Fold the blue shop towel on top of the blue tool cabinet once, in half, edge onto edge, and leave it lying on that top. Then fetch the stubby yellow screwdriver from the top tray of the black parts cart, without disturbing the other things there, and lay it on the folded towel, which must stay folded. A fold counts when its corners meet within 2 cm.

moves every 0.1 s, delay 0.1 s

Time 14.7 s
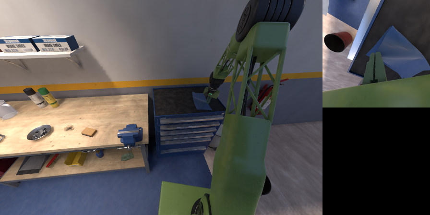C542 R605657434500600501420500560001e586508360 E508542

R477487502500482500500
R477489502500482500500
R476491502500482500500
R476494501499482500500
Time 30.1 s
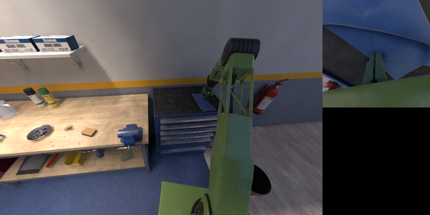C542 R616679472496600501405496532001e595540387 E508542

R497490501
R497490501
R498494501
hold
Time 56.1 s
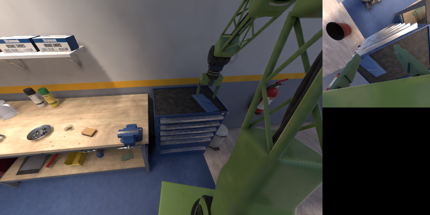C542 R575606392500600500401500514093e562473300 E508542

B499500505
B499500511
R499499500 B498499516
B497499521
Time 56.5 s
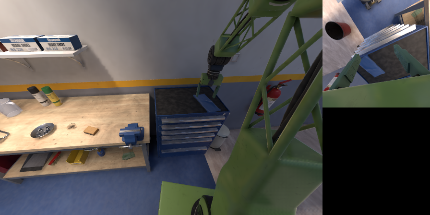C542 R575606392500600500401500514093e563473301 E508542

B497500527
B496499532
B495499537
B494499542
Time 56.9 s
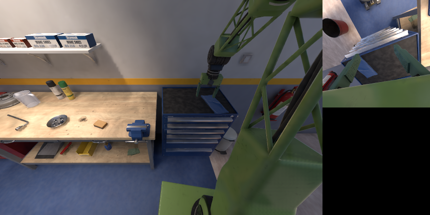C542 R574606392500600500401500514093e563473300 E508542

B493499547
B492500551
B492500555
B491500559
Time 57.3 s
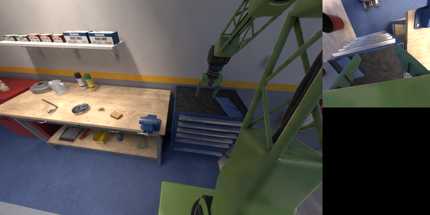C542 R574606392500600500401500514093e564473301 E508542

B489500563
B488501567
B487502570
B487503573
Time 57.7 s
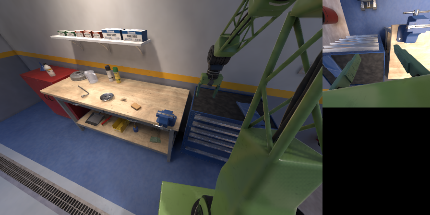C542 R574606392500600500401500514093e564473301 E508542

B486504575
B485504577
B485506580
B485508581
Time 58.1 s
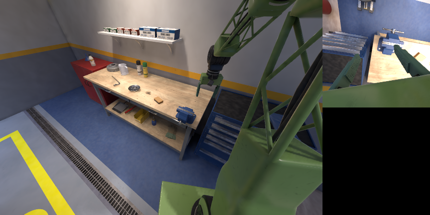C542 R574606392500600500401500514093e564473301 E508542

B484508582
B484509583
B486511584
B487512584
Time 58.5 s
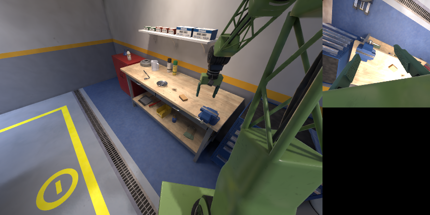C542 R574606392500600500401500514093e565473301 E508542

B487512584
B487512583
B489513582
B491514580
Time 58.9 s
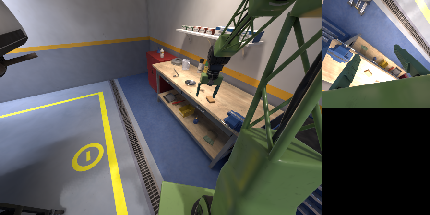C542 R574606392500600500401500514093e565473301 E508542

B491514579
B493514577
B494513575
B495512572
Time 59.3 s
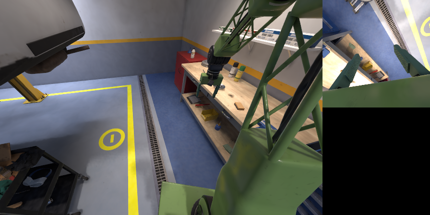C542 R575606392500600500401500514093e565473300 E508542

B496512569
B497511566
B498510562
B498509558
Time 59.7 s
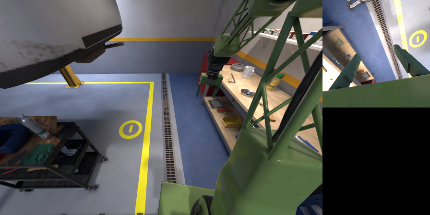C542 R575606392500600500401500514093e564473300 E508542

B499509554
B500508550
B500507545
B500505541
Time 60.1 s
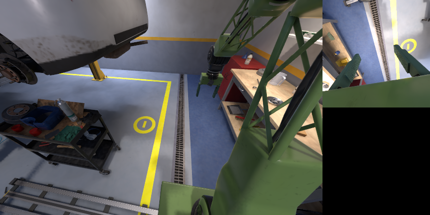C542 R575606392500600500401500514093e564473300 E508542

B500504536
B500504531
B501504525
B501503520
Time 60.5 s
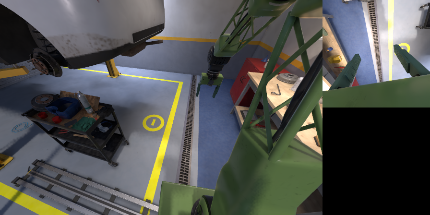C542 R575606392500600500401500514093e563473300 E508542

B500502515
B500501509
hold
hold
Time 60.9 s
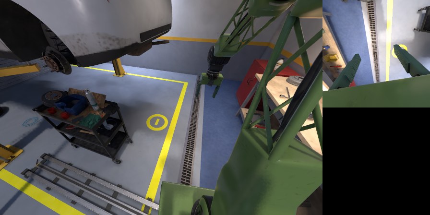C542 R575606392500600500401500514093e562473300 E508542

hold
R500500500
hold
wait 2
R500502500
